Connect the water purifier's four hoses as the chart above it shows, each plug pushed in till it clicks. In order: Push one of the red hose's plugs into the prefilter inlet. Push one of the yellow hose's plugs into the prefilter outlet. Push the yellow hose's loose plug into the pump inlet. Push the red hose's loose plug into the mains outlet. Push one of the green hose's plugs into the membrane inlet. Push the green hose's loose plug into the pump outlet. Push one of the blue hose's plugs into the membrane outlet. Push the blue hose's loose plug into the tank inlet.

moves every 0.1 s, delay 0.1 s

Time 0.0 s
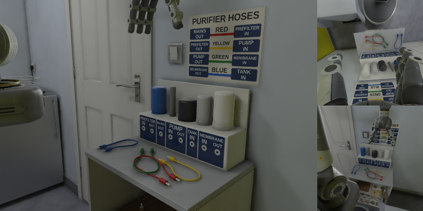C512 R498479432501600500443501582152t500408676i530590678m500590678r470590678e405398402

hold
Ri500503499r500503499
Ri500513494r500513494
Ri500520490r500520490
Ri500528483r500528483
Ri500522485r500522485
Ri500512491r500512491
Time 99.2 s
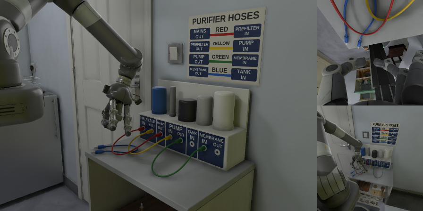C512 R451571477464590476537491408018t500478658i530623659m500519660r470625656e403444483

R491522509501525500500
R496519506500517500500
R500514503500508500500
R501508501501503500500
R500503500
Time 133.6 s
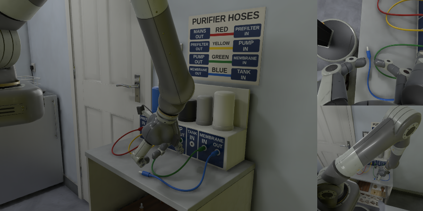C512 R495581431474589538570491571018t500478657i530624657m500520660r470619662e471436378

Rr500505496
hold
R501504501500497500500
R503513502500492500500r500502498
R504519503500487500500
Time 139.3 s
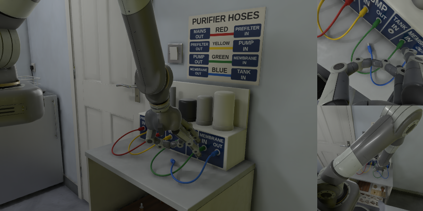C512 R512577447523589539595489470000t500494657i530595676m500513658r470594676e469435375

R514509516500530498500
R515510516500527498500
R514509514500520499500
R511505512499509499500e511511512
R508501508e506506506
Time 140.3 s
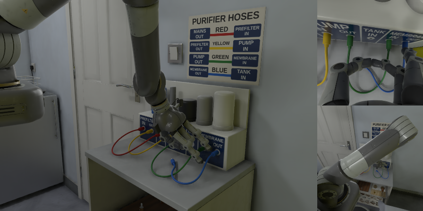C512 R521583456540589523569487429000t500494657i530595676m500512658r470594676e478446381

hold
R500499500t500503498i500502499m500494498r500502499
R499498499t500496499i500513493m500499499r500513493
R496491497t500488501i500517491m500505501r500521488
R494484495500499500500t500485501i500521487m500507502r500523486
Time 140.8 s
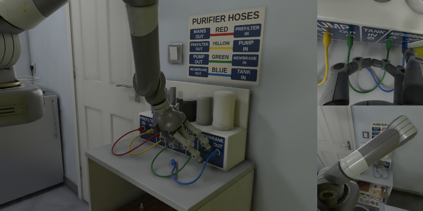C512 R520582456540589523570487429000t500492656i530601673m500512658r470601673e477444380

R491482492498490501500i500517488r500519486
R488484490496481504500t500493501i500513490
R490488491496481504500i500508493r500506495
R495492496498486502500
R496497497498490502500e487481530
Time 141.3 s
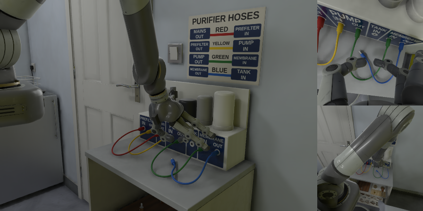C512 R515573452531591527585487448017t500479658i530623658m500519660r470625657e467429386

R497497497498491502500i500504496e486480540
R497497498498491501500i500505496
R497496497497491501500
R497496496497491501500
R497494498497488501500i500501499
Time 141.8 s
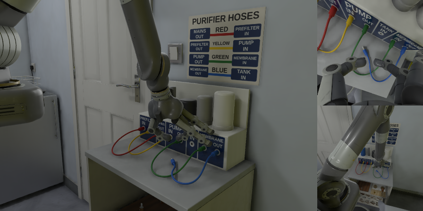C512 R514572450524593529593488464018t500478658i530625657m500519660r470625657e459421408

R494493496495481501500
R493492493493474501500
R493492492491469501500
R492492492490467500500
R491492492491466499500
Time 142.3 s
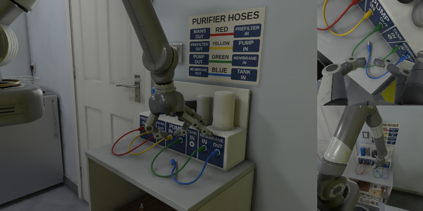C512 R511567448510596525598487511018t500478658i530625657m500519660r470625657e452418419

R491492492491465498500
R492492493491466497500
R492493494492466496500
R492494493493466494500
R493494492494466493500
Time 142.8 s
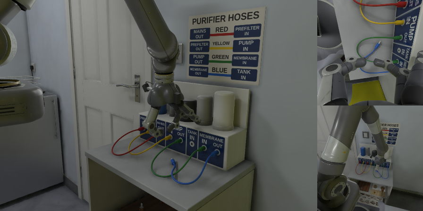C512 R505563444504599513569488572018t500478658i530625657m500519660r470625657e447414419

R495498494495466493500
R496504495496467492500
R499509498497467492500
R503511501498466491500
R506512504500466491500
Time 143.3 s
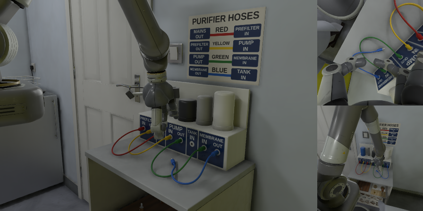C512 R503565442513599511501489599018t500478658i530625657m500519660r470625657e448414414

R506511505501467491500
R506511505503467491500
R506511507504466492500
R506512507505467493500
R507512507506468493500
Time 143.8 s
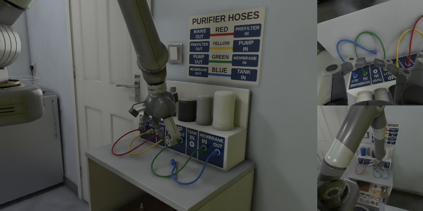C512 R506571445517596524443490582018t500478658i530625657m500519660r470625657e460421397

R508512507507467494500
R509513507508467495500
R509513507508470496500
R509512508508474497500
R508510508506481498500e514535471
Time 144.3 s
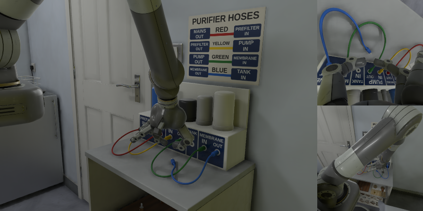C512 R510578449505590543406490532018t500478658i530625657m500519660r470625657e472441370

R506507506503490499500e509521489
R503504505502496500500e506511497
R502502503e503505499
hold
R500500500500500500500
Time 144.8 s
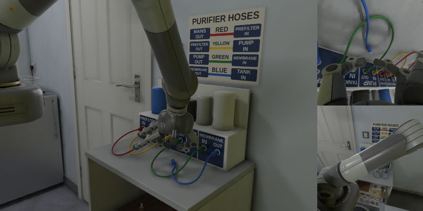C512 R513581451500588547402490518018t500478658i530625657m500519660r470625657e475447367

hold
hold
R499508498499501500500
R498515497
R499518499500501500500
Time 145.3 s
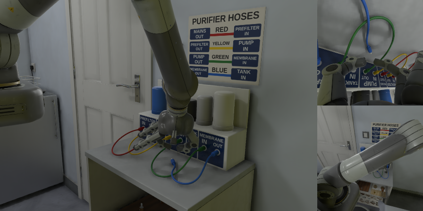C512 R512583451500588547402490518018t500478658i530625657m500519660r470625657e476449368

R500518499
R500516499
R500514500
R499510500
R499506500
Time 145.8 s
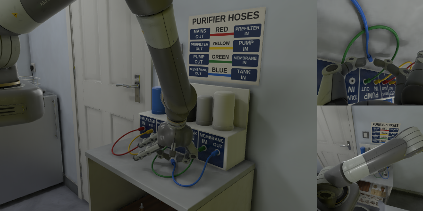C512 R512592450500588547402490519018t500478658i530625657m500519660r470625657e479455368

R500503499
hold
hold
hold
R501503500
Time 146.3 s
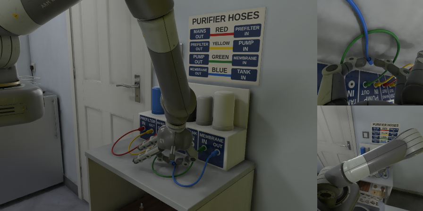C512 R512593450500588547402490519018t500478658i530625657m500519660r470625657e480455368

R502506499
R502507500
R501506500t500501499
R500504500
R499503500
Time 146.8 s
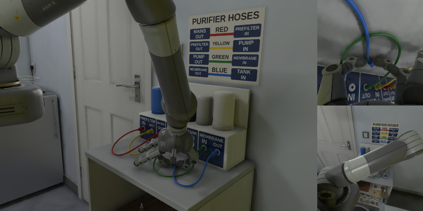C512 R513596450500588547402491519017t500478658i530625657m500519660r470625657e481458368

hold
Rt500500501
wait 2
Rt500504501m500495500
hold
Rt500504501m500495500
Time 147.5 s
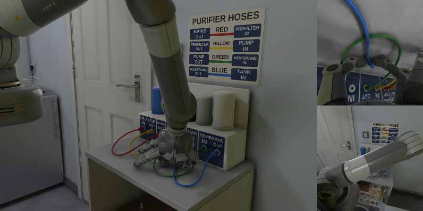C512 R513596450501588547402491519011t500481657i530625657m500516660r470625657e481458369

Rt500503501m500495500
Rt500503501m500495500
Rt500503501m500495500
Rt500503500m500495500
Rt500504500m500495500
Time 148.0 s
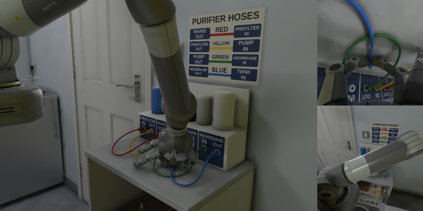C512 R513596450501588547402491519001t500485658i530625657m500510661r470625657e481458369

Rt500504500m500499499
Rt500501499i500499501m500496498
Rt500504497i500495504m500491495r500497503
Rt500506496i500493506m500487493r500493506
Ri500493506m500487493r500492506
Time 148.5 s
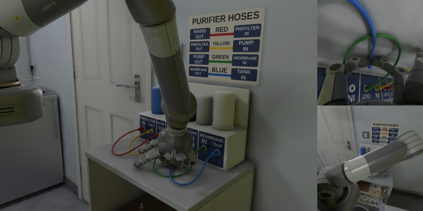C512 R513596450501588547402491519001t500486658i530620661m500510661r470621661e481458369

R500501500i500492506r500492506
R500500500i500492506r500492506
Ri500492506r500492505
R500499500i500492506r500492505
R501497500r500492505
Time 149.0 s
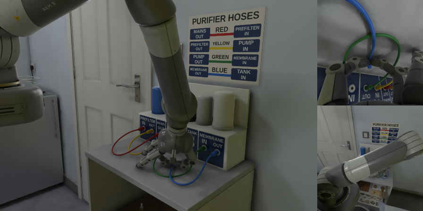C512 R513595450500588547402490519001t500486658i530615665m500509661r470609669e481458368

R501496500i500492505r500492505
R500494501i500492505r500492505
R499491501i500492505r500492504
R500489501t500506497i500492505m500489494
R501489500t500504498i500493504m500492496r500496502
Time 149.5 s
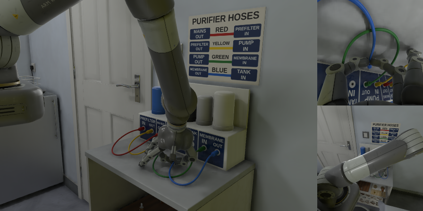C512 R513591450500588547402490519001t500486658i530604672m500509661r470598675e479455368

R501491500i500497502m500493496
R500494500r500501499
Ri500501499r500502499
Ri500502498r500503498
hold
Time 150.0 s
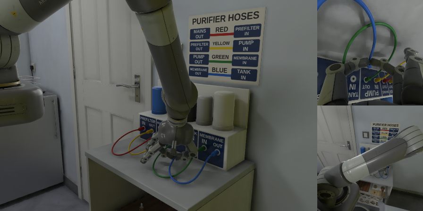C512 R513589450500588547402490519001t500485658i530601674m500509661r470598675e478453367

Ri500499500r500502499
hold
hold
R500495500
R500490500500501500500
R500483500500505501500
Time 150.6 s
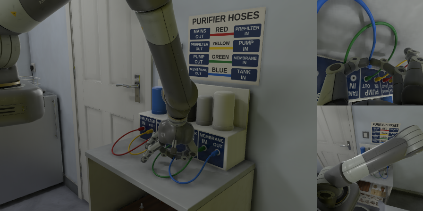C512 R513587450501588547402490520001t500485658i530600673m500509661r470600674e477451367

R501478502500510501500
R503479504499515501500
R503484507499518501500t500505497i500497501m500492495r500498501
R504491508500519501500i500496502m500491494r500496502
R504497506500519501500t500506497i500496502m500490494
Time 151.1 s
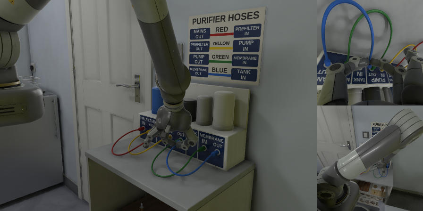C512 R515577453513589544414488550001t500485658i530598675m500509661r470598675e472438376

R504503506500519500500t500507496m500489493r500497501
R505507506500519500500i500498501m500488493r500498501
R505508505500517500500r500498501
R505506504499514500500
R504504504499508500500
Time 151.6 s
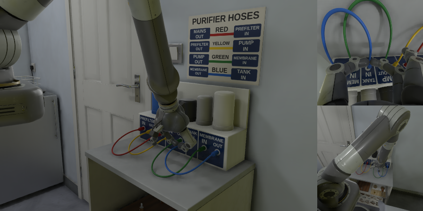C512 R518580456525589538433488573000t500485658i530595676m500509661r470595676e472434392

R504503505
R503502503i500499501m500489493
R501501502t500504498m500492496r500499500
Ri500501500m500493496r500501499
R500500500i500503498r500503498
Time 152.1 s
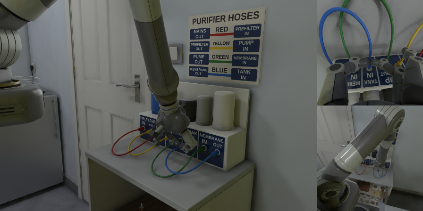C512 R519581457526589537434488574001t500485658i530595676m500509661r470594676e473434395

Rr500505498
Ri500503498
hold
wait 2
R502502502501500499500
R504503504i500502499r500501499
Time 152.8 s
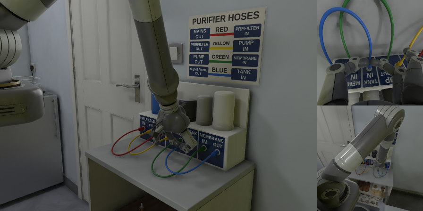C512 R519581457526589537434488574001t500485658i530598674m500509661r470599674e473435394

R504503504
R503503504
R503502503
R504501502t500505497i500498501m500492495r500498501
R505500503i500496502m500491495r500497502
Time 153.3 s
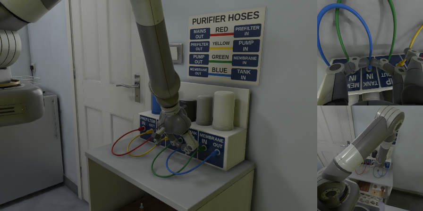C512 R521583459527589538434488574001t500485658i530600673m500509661r470600673e475437396

R505500504t500506497m500490494r500496502
R505499505t500507496i500496502m500488493
R504499505t500508496r500497501
R504499504501501499500
hold
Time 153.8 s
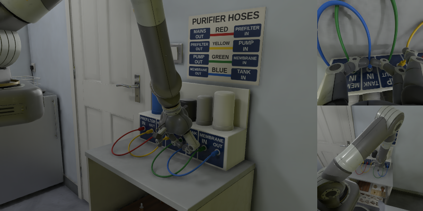C512 R521583460526589538434488574001t500485659i530596676m500510661r470595676e475437396

hold
R500500500
R497499497
R493498493
R492496492t500507496m500488493
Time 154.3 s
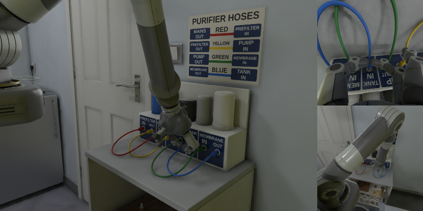C512 R521583459527588538434488574001t500485659i530595676m500510662r470595676e474436394

Rt500505497i500499501m500492495r500499501
Rt500504498i500501500m500493496r500501500
R501500501i500503499r500503499
Ri500503498r500504498
Ri500503498r500504498
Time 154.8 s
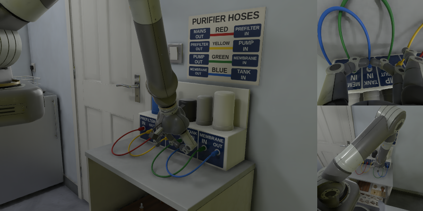C512 R519582457527588538434488575001t500485659i530597676m500510662r470596676e473435393

hold
hold
R500499501499500501500
R502499502497500502500
R505499504496500504500
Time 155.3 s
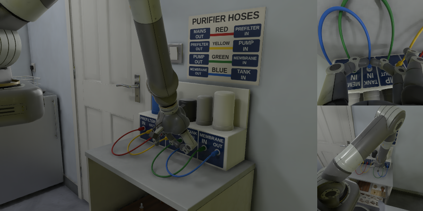C512 R520582458526589537435488575001t500485659i530599674m500510662r470599674e473435396

R505499504497500503500
R504500503i500501500m500492495
R503502502m500493496
R502502503
R502501503
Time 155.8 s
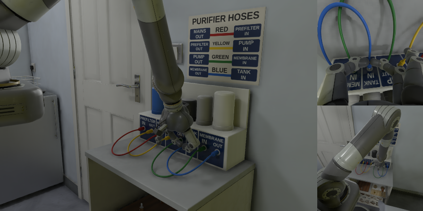C512 R522582460524591534435489575001t500485659i530600674m500510661r470599674e473435400

R503499503t500505497m500492495
R503498503i500498501m500491495r500499501
R503499503t500506496i500497501m500490494r500497501
Ri500496502m500489494
Rt500507496i500496501m500488493r500497501
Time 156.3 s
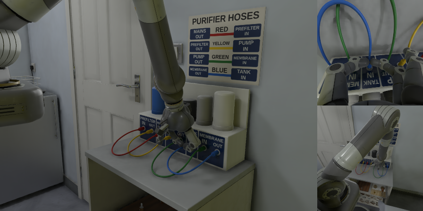C512 R522582460523591534435489575001t500485659i530597675m500510661r470596675e474435401

Rt500508495i500497501m500487492
Rr500499501
hold
R502500502501500499500
R504501504503500497500
R506501506504499496500
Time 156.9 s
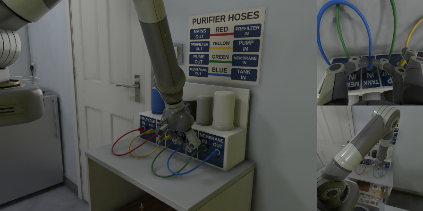C512 R523582461524590535434488575001t500485659i530595676m500510661r470595676e474436399

R508500507502496498500
R509499509501495499500
R510499509501494499500
R509499509500495499500
R507500508500498500500
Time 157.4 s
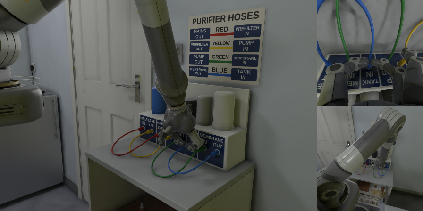C512 R525583462522589540427488567001t500485658i530595676m500510661r470594677e477440394

R504499507
R501499504
R499500502
R498500500
R497500499
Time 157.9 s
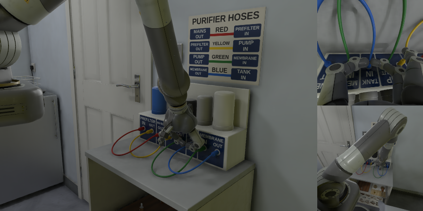C512 R524582462522589540427488567001t500485658i530595676m500510661r470594677e476439393

hold
hold
hold
R498499499t500506496i500502499m500490493r500503498
R498497499t500498498i500513494m500500496r500514492
R496492496t500490499i500519489m500512498r500517490
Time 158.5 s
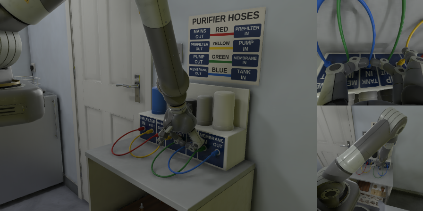C512 R524582462522589540427488567001t500485658i530596675m500509661r470596676e476439393

R494486492t500486502i500522486m500518501r500522486
R488476484t500488501i500516489r500519487
R481467478i500512491r500513490
R474463474
R469464474t500499500r500501499
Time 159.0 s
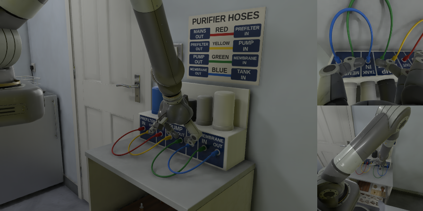C512 R517569454523589540427489567029t500473658i530623659m500525660r470623658e463426383

R473470477r500505496e463475477
R479476480r500505496e469481481
R485484486e478489485
R490491491
R495496496
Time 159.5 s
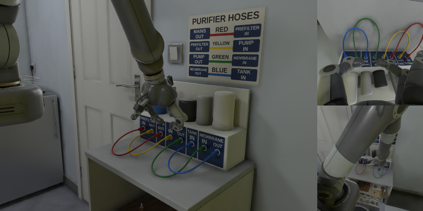C512 R505556443523589540427489567030t500472658i530624658m500525660r470624657e448416374

hold
hold
hold
hold
hold
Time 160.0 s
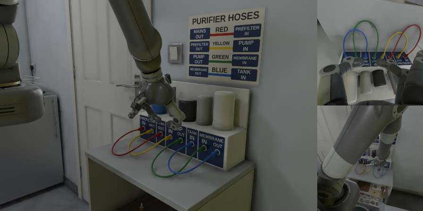C512 R504555443522589540427488567030t500472658i530624658m500525660r470624658e447416374

hold
hold
hold
hold
hold
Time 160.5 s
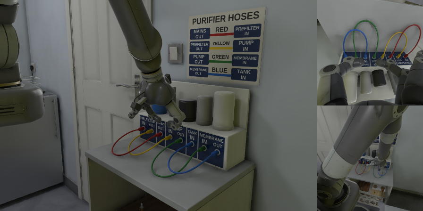C512 R504555443522589540427488567030t500472658i530624658m500525660r470624658e447416374

hold
hold
hold
hold
hold
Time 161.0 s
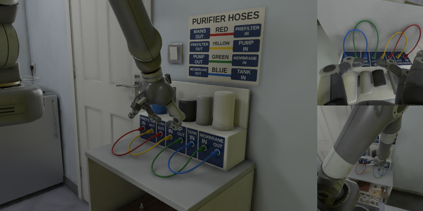C512 R504555443522589540427488567030t500472658i530624658m500525660r470624658e447416374

done
